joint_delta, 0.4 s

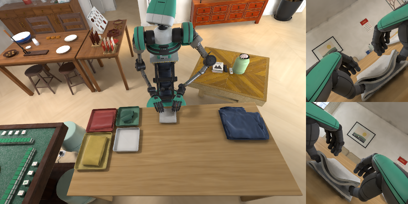R joints 2 8 -21 94 -11 -6 17, 547 -47 43, 68 24 -70, 65 24 72, 33, tips 15 23 124, 21 71 125, 4 71 125, -12 71 122, -28 73 109. L joints 48 42 -89 95 -56 -43 118, 548 58 47, 67 -25 -70, -65 24 -72, 32, tips 15 -23 124, 21 -70 125, 4 -70 125, -13 -70 121, -28 -73 109. Torso joints 290. Base. Camera 1277 -18 1108, -61 -8 -79, -1 100 -9

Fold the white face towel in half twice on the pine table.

R490504501511500500500499t500500500i500500500m500500500r500500500l500499500 L496509500511498497499501t500500500i500499500m500500499r500500500l499501500 B500500500
